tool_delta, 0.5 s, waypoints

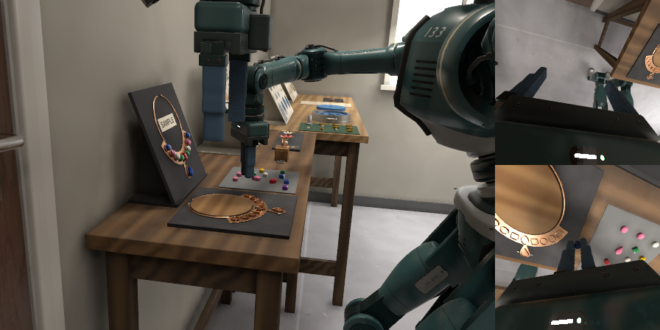R 12 290 1003, 1 100 1, -38 0 93, 12. L -20 86 502, 0 100 0, 16 0 99, 110. Base. Camera 349, 1 26 96, 100 -4 0

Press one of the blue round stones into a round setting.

R568384502500501500495 L500500500500500500500
